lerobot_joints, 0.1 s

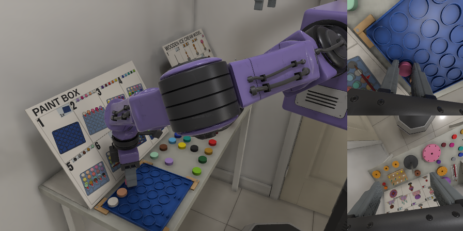R joints 170 40 42 112 -2 -107 80, 381 -187 1215, 0 0 -100, 0 100 0, 94. L joints 136 84 14 105 66 71 -120, 397 466 810, 0 0 -100, -87 50 0, 27. Torso joints 766. Base. Camera -70 778 1335, 60 -63 -50, -73 -69 0
{"right_j1.pos": 169.6, "right_j2.pos": 39.6, "right_j3.pos": 41.7, "right_j4.pos": 112.4, "right_j5.pos": -1.9, "right_j6.pos": -107.2, "right_j7.pos": 79.9, "right_grip.pos": 100, "left_j1.pos": 136.4, "left_j2.pos": 84.3, "left_j3.pos": 13.8, "left_j4.pos": 105.4, "left_j5.pos": 66.4, "left_j6.pos": 70.8, "left_j7.pos": -120.4, "left_grip.pos": 28, "t1.pos": 765.6, "forward.pos": 0.0, "left.pos": 0.0, "turn_left.pos": 0.0}

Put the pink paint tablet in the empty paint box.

{"right_j1.pos": 169.6, "right_j2.pos": 39.6, "right_j3.pos": 41.8, "right_j4.pos": 112.4, "right_j5.pos": -1.8, "right_j6.pos": -107.2, "right_j7.pos": 79.9, "right_grip.pos": 100, "left_j1.pos": 137.2, "left_j2.pos": 85.3, "left_j3.pos": 13.3, "left_j4.pos": 105.3, "left_j5.pos": 65.6, "left_j6.pos": 71.4, "left_j7.pos": -121.0, "left_grip.pos": 25, "t1.pos": 765.6, "forward.pos": 0.0, "left.pos": 0.0, "turn_left.pos": 0.0}
